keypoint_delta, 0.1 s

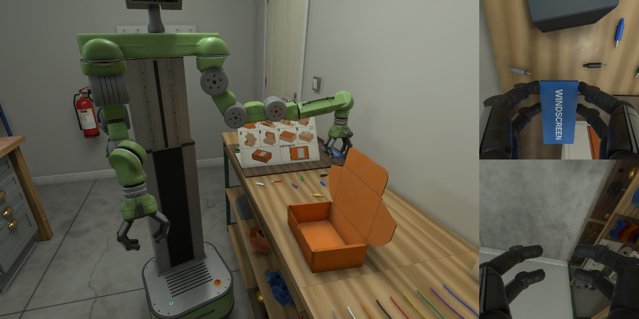R -269 528 581, 12 97 -23, 88 0 47, 39, tips 19 -28 131, 18 28 131, -18 28 131, -18 -28 130. L 455 512 1161, 1 100 0, -98 1 -21, 48, tips 18 32 146, 18 -33 146, -18 -32 146, -18 32 146. Base. Camera 1464, -1 42 91, 100 2 0

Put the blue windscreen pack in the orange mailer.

R500500500496500497504500502t500500500i500501500m500500500r500500500 L468480456517501503488500496t500482496i500525493m500525493r500476493 B500500500
